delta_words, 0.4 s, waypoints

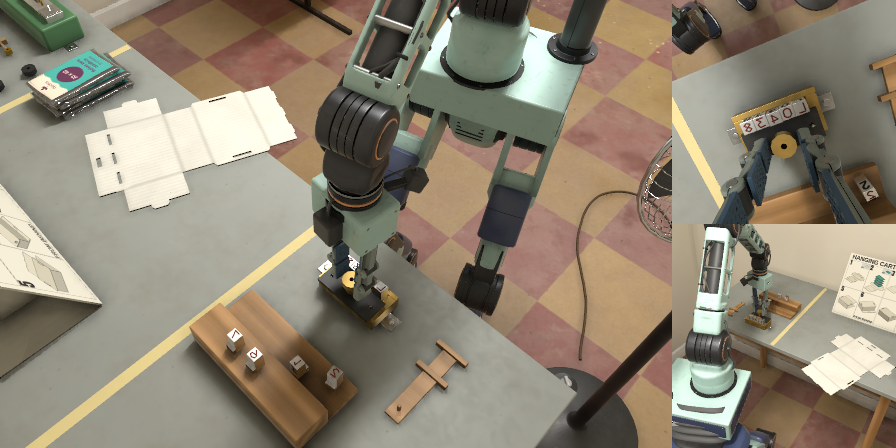R 20 684 435, 0 100 0, 63 0 -78, 34. Base. Camera 1557, 0 79 61, 100 0 0

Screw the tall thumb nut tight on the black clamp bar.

R left 1 tipaway 1 ccw 48 B500500500
